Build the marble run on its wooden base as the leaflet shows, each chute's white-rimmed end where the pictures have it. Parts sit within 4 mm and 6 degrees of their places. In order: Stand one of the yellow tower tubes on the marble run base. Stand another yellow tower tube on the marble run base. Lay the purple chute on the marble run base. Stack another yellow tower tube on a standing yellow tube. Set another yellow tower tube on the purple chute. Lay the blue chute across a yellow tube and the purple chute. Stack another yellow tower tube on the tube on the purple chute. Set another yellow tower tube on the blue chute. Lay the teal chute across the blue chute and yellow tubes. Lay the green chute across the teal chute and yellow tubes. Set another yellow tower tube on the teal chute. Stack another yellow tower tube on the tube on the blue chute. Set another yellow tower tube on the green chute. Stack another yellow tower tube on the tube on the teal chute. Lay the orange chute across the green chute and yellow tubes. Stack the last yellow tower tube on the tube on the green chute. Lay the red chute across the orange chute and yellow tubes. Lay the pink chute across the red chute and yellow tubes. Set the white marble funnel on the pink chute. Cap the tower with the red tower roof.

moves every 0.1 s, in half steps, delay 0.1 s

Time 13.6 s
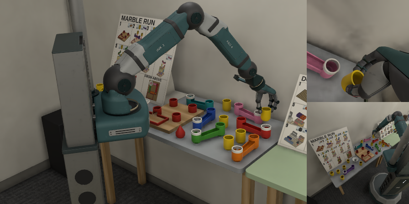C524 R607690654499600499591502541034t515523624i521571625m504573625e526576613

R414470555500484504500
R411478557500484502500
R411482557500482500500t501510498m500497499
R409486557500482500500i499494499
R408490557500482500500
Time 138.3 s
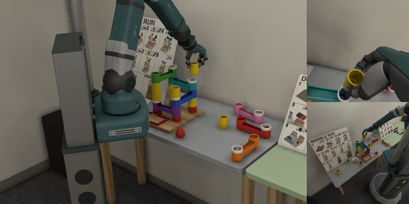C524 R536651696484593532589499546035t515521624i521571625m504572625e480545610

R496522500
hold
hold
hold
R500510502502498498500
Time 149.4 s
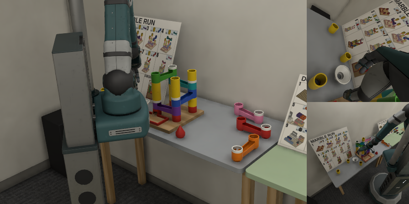C524 R467673698511599507492494600056t515512624i521582625m504582625e464547620

R464580500495482493500
R472564501496486496500
R478548502496490496500
R484530500498492498500
R492514499
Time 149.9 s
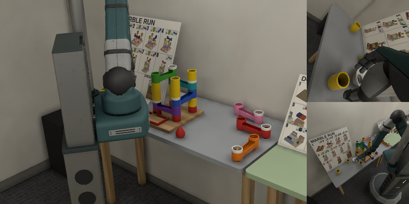C524 R459691698517599504477500597056t515512624i521582625m504582625e461557637

hold
hold
R498520502
R496536502
R498544502
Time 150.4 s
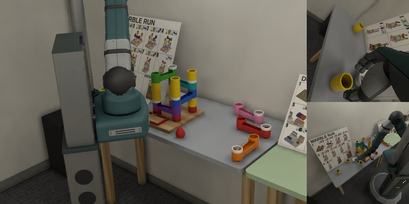C524 R458694698517598504475500597056t515512624i521582625m504582625e460559639

R500542502t500504500i500496500m501496500
R500530500t501506500i500497500m501499500
R498520500t500506500i500496500m500496500
Rt500502500i500496500m500496500
R500508498t500504500m500498500
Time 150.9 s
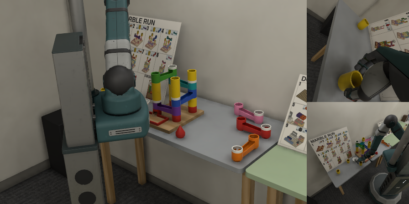C524 R457702698517598504475500597049t515516624i521579625m504580625e460565646

R500506498i500496500m500496500
Rt500504500i500496500m500496500
Rt500504500i500496500m500496500
R500504500t500504500i500496500m500496500
Rt499500500i500501500m500500501
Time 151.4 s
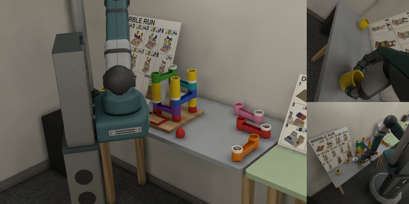C524 R457702698517598504475500597038t515521625i521573625m504574625e460565646

Rt500505499i500498500m500499500
R500502500t501510498i500495499m500498499
R502488502t501513497i500492499m500496498
R504468504t501511498
R513446509502504500500t501512498i499492499m500494499
R524432517502506500500
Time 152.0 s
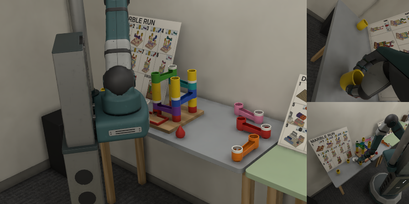C524 R458699699517598504475500597035t515523624i521572625m504574625e460563644

R535424526502508500500
R545420533504510500500
R549418535504512500500
R551418536502512500500
R555418534502512498500
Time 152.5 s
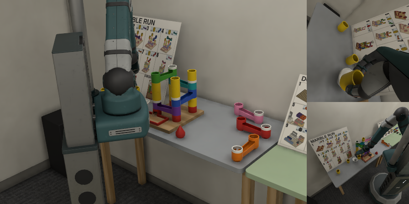C524 R465680705517598506482497598035t516522624i521572625m504573625e464552629

R559420530502512498500
R566420527500512500500
R568422523498514500500
R572426520498514500500
R577432514498514500500
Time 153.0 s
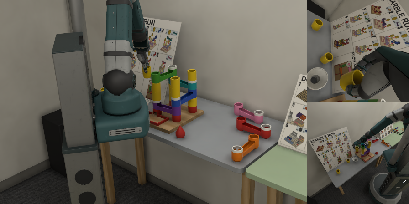C524 R482656714517598504495497600035t516522624i521572625m504573625e467546618

R580440508498516500500
R580448506498516500500
R576460504498514500500t499512497
R566476503498512500500
R554500502498510500500
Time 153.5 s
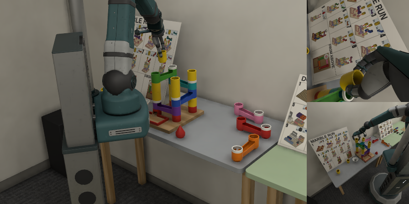C524 R501640717517599500508499600035t516523624i521572625m504573625e471545614

R542520500498508500500
R528530499
R514528498
R504520496
hold
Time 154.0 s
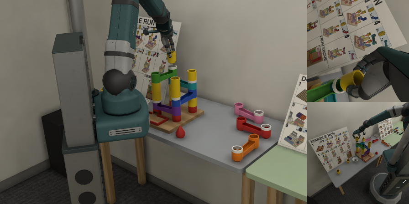C524 R510643717517599497514500599034t515523624i521571625m504573625e474547618

hold
hold
R502506498504508504500
R504510496507514509500
R502514496505512507500
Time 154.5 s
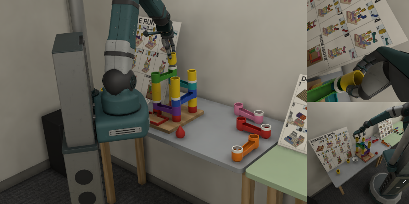C524 R511644717515599499518499598034t514523624i521571625m504573625e474547618

R500514496502504502500
R500516498
R500516500
R500518500t501511498
R500518500t501509499i500495499m501496499
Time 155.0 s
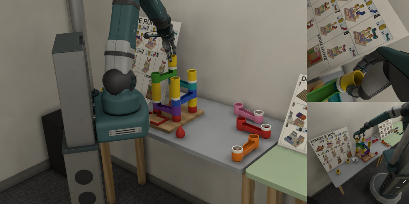C524 R511646717513599500521498598034t514523624i521571625m504573625e475547618

R500514500t500503500i500498500m500499500
Rt500499500i500501500m500501500
R500508498t500497500i500503500m500503500
Rt500495500i500505500m500505500
Rt500489500i500511500m500510500
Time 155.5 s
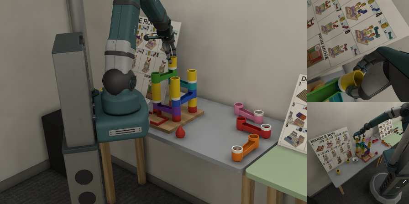C524 R511649716513599500521498598039t515520624i521573625m504575626e475548619

R500502500t500491500i500509500m500507500
Rt500494500
Ri500501500
R498496500t501500500
R492482501500498500500
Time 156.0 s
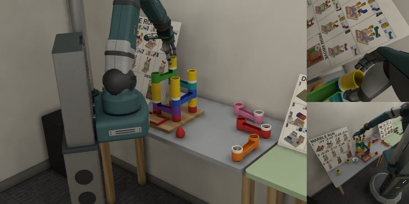C524 R511649716513599500521498598057t514511624i521582625m504583626e475548620

R481478506500496500500m500499500
R467488511498492500500
R452508519496488500500
R437530527496484500500
R424544534496482500500
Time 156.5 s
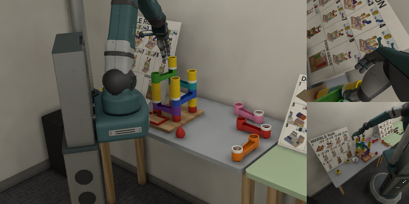C524 R503646719513599499514499599056t515511624i521582625m504582626e473547619

R417550541498482500500
R415552545500480500500
R413552547500480500500
R414550549500482500500
R417550547500482500500
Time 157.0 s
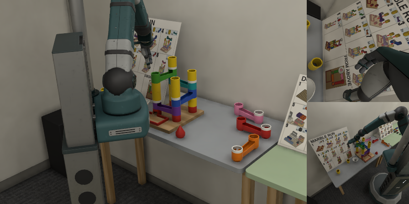C524 R482658731514599499496501600056t515511624i521582625m504582626e469553630

R417550545502482498500
R415550543502482498500
R413550543502482500500
R415550543502484500500
R417550545502484500500
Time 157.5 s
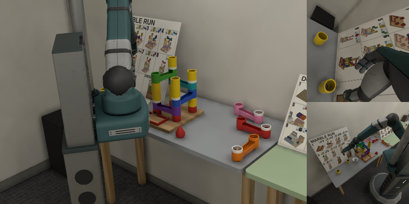C524 R460671743515599502480501598056t515511624i521582625m504582626e462563643

R417550547502484498500
R415550547502484498500
R411548545502484500500
R415546541502486500500
R421544540502488500500
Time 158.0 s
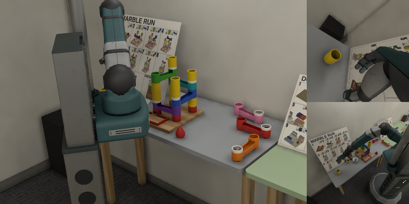C524 R438683755516599505466501594056t515511624i521582625m504582626e453577655

R432542537502488500500
R440536532502490500500
R453526523502492500500
R466520515
R479514508502498500500
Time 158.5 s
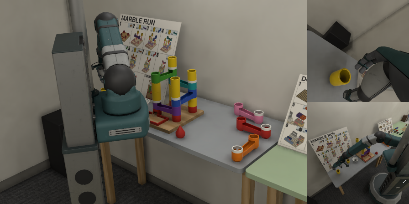C524 R422691763516598507458501591056t515511624i521582625m504582626e446591662

R489508505502498500500
hold
hold
R500502498
hold
hold
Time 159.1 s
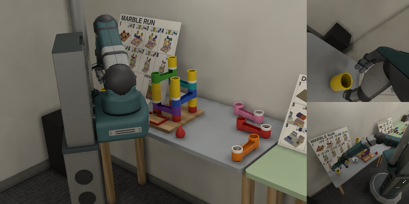C524 R420692764516598507457500590056t515511624i521582625m504582626e444593663

R498522502
R496538502
R496544502
R498540500
R498532498t500505500i500497500m500498500
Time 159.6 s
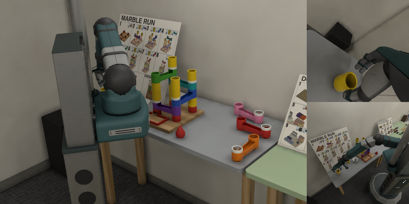C524 R420698764516598507457500590056t515511624i521582625m504582626e444597664

R498520498i500495500m500495500
R500510500t500504500i500495500m500494500
R500508500t500505500m500498500
Ri500495500m500495500
R498506500t500504500i500495500m500494500
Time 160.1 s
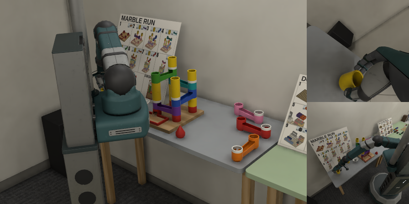C524 R419702764516598507457500590046t515516624i521577625m504577626e443600665

Rt500504500i500495500
Rt500504500i500496500m500496500
Rt500501500i500499500m500499500
Rt500506499i500496499m500497499
R502502498t500511497i500493498m500496498
R504486496t501513497i500492498m500495498
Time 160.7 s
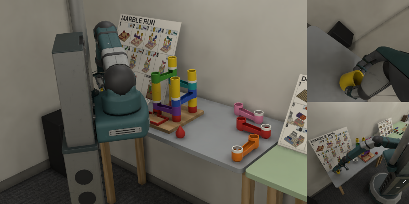C524 R419703764516598507456500590037t516520625i521572626m504572626e443601665

R511464493498502500500t500508499i500496499m500497499
R528446483494504499500
R546440469490506497500
R565438455486508497500t501509498
R580438446484512498500t501510498i500495499
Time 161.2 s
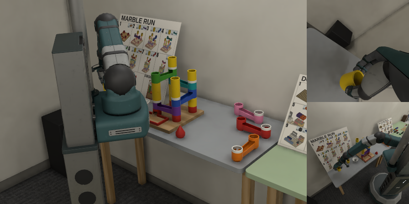C524 R423694761516599505458503591036t515520624i521571625m504571625e446590662

R589436439486514499500t501511498i500494499m501496499
R593432436488514499500t501511498i499493499
R591430435492514499500t501513498i499492499m500494499
R589432435494514499500
R589434435496516500500
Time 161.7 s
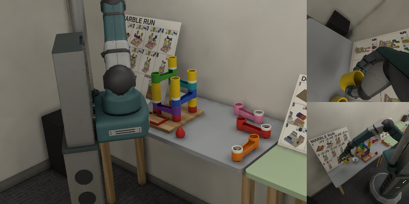C524 R447674744517598492470513595035t515521624i521571625m504572625e456569649

R592434433496516500500
R594432432498516500500
R594434432500518500500t501511498
R592438429500520500500t501510498i500494499m501495499
R594442428500520500500
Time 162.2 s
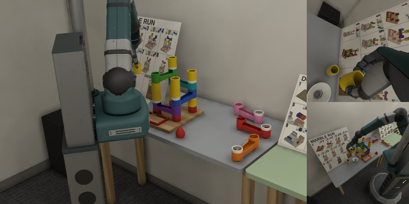C524 R470655727516598489485513598035t515521624i521570625m503571626e465553631

R594446426500520500500m501496499
R597452424500522498500t500509498
R602458426502524498500i500495499
R610464431504526498500
R619476442506528497500t501510498
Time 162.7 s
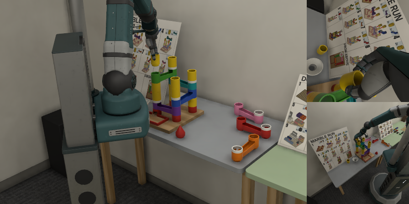C524 R494641708514598488504511599035t515521624i521570625m504571626e469544611

R623488455508528497500t501511498i499494498m500495498
R620500467509526495500t501512498i499493498
R611508476509522495500
R590520481507518495500t501513498
R570530485505512494500
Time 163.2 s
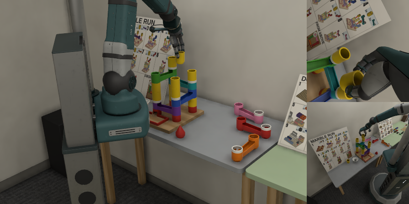C524 R522637698514599492528504596035t515521624i521570625m504571625e473543605

R545534491504508496500
R527530495
R512520497t501511498i500494499
R504510498500500498500t501509498i500495499m500496499
hold
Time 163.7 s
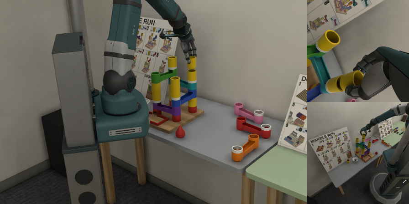C524 R533643697516599494535500594035t516521624i521570625m504571625e477544609

hold
R500508500500502502500
R500514500
R500518500
R500520500
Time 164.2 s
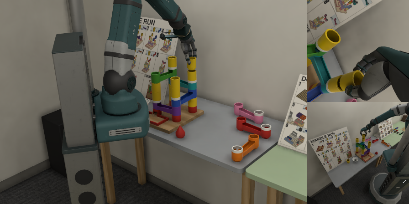C524 R533645697515599494535500594035t516521624i521570625m504571625e478545610

R500518500
R500518500t500507499i500496499m500497499
R500514500t500502500i500499500m500499500
Rt500499500i500501500m500501500
Rt500497500i500503500m500503500
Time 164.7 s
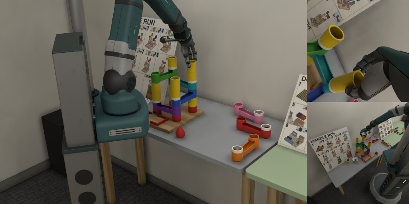C524 R533649697515599494535500594036t516520624i521570625m504571625e479545611

Rt500495500i500505500m500505500
R500506500t500490500i500511500m500511500
Rt500493500i500509500m500509500
Rt500496500
hold
